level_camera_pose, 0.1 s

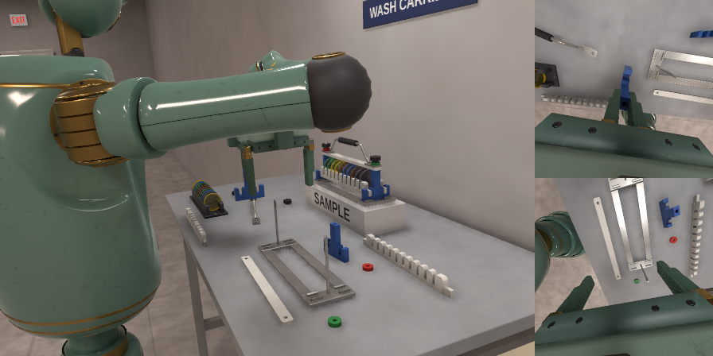R 11 211 786, 0 100 0, 94 0 33, 110. L -72 250 1063, -1 100 0, 26 0 -97, 14. Base. Camera 434, -2 24 97, 100 8 0
R503553446500600500594500533110 L482562516499600500526500403014 B500500500

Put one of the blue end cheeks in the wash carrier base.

R503553446500600501594500533110 L490556506499600500530500405009
